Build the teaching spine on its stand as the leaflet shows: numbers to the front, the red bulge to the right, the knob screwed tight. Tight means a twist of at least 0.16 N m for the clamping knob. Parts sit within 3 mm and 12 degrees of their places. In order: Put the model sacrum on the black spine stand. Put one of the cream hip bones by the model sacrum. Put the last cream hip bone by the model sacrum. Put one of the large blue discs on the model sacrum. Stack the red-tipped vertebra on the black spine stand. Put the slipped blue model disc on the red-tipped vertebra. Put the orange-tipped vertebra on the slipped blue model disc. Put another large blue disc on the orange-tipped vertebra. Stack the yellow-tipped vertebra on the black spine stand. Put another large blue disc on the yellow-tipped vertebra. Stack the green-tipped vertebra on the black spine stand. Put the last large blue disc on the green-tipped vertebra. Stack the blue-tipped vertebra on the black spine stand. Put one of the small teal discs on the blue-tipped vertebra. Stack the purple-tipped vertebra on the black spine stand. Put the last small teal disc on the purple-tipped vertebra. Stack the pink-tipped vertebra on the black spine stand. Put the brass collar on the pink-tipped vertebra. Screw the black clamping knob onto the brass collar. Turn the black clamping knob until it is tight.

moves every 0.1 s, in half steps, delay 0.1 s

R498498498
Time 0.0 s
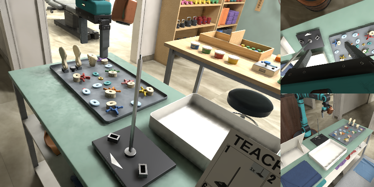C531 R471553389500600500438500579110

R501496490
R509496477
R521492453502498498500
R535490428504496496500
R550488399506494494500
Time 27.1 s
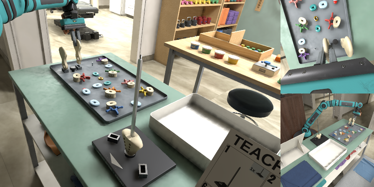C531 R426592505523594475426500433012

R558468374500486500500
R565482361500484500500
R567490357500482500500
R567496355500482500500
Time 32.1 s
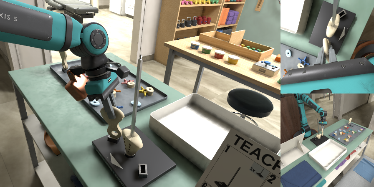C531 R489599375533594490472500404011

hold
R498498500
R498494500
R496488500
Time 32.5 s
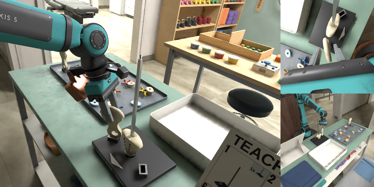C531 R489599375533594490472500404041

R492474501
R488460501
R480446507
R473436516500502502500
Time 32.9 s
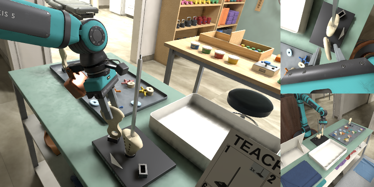C531 R488596375533594490472500404041

R460434535500504500500
R448440558500508500500
R433454585500510500497
R425472607500514500500
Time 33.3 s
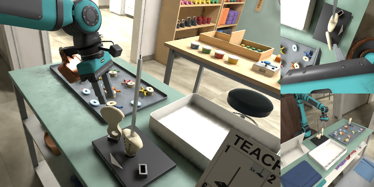C531 R482585380533594490471500404041

R418488622502516502500
R416498630502516502500
R416502632502516502500
R417504634500516500500
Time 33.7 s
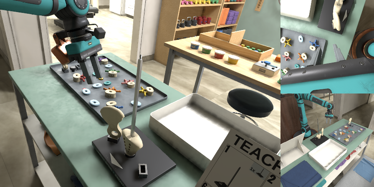C531 R469582400532594487462500407038

R417508634500518500497
R417506634500518500500
R419506634502518502497
R419504634502518502500
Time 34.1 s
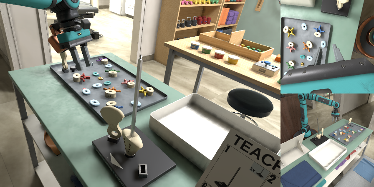C531 R455583423530594483453500412035

R419504634502518502500
R417504634500518500500
R417504634500518500497
R417502634500518500500
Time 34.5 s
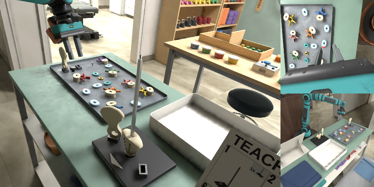C531 R441584446528594481444500417034

R418502632502518500500
R418502632502518500500
R418506630502518500500
R420510627500518502500
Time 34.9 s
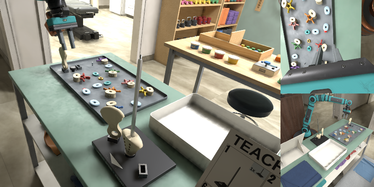C531 R427584469526594478435500424031

R427518615500516502497
R440524596500514500500
R454526569502510500500
R473522542
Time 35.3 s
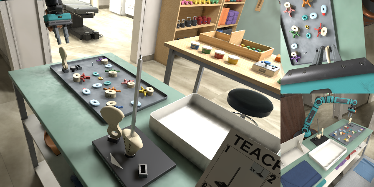C531 R414587490524594475428500431028

R485514521
R495506508500502500500
hold
hold
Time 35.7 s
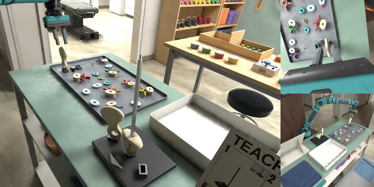C531 R410590496523594475426500433028

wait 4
R500496496
hold
hold
R500504496
R502514496
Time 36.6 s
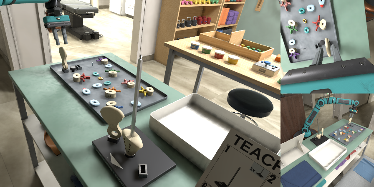C531 R410591496523594474426500433028

R502528496
R502536496500502500500
R500544496
R500542498
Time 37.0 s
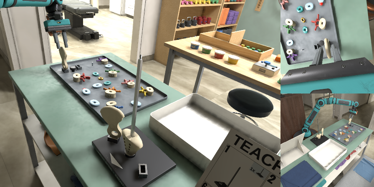C531 R410596496523594474425500434028

R500534498
R500522498
R500510498
hold
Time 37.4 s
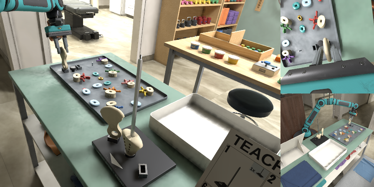C531 R410602496523594474425500434028

hold
R500496498500500500472
hold
hold
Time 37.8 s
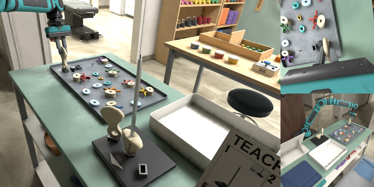C531 R410602496523594474425500434012

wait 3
R500490496
R500480496
R500462494
R501446490502504500500
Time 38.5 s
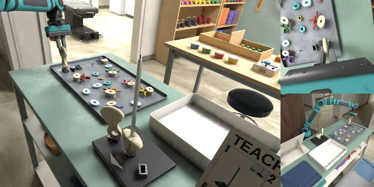C531 R411601496523594474425500434011

R504432470500516500500
R508426445500530500500
R514430411500550500500
R520438382500568500500
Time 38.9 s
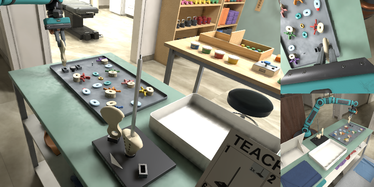C531 R411590491520594472418500442011

R527450358498582500500
R530460348498588500500
R534468343498592500500
R536470343498592500500
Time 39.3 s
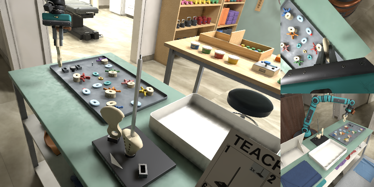C531 R416582467505594466401500486011

R538474345498594500500
R540474347498594500500
R544476349498594500500
R548478351498592500500
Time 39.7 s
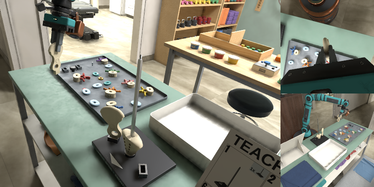C531 R422578441485594468409500541011

R553478354498592500500
R557480356498592500500
R561478360498592500500
R567480361500592500500
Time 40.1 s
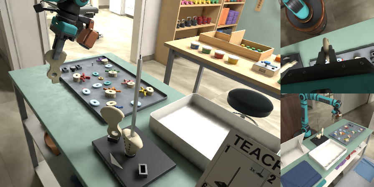C531 R431575416469593480445500583011

R573480363500592500500
R577482365500592500500
R584484368498590498500
R590486374498590498500
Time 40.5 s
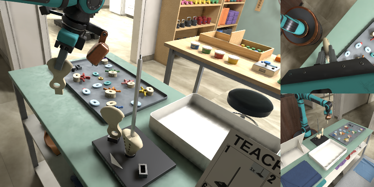C531 R444572393462593500497499600011

R596488377498590498500
R604488381498590498500
R611490385498588498500
R619494390498586498500
